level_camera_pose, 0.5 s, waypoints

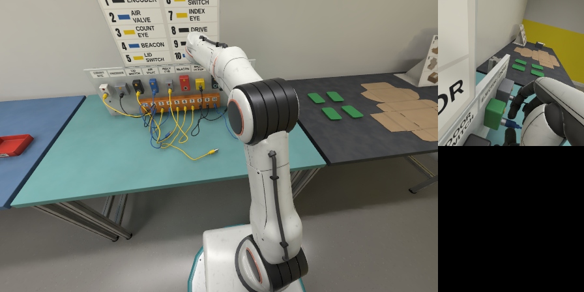R 61 418 750, 1 93 38, 99 -5 11, 7, tips 22 47 154, 30 86 156, 9 63 90, -15 60 80, -31 58 72. Base. Head -8 49. Camera 1407, 0 75 66, 100 0 0
R515605437501593538599495511007t500500500i500500500m500500500r500500500l500500500 B500500500 E500500

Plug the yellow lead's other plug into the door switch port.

R515605437501593538599495511012t502496501i496505500m499498514r500498511l502497510 E501500
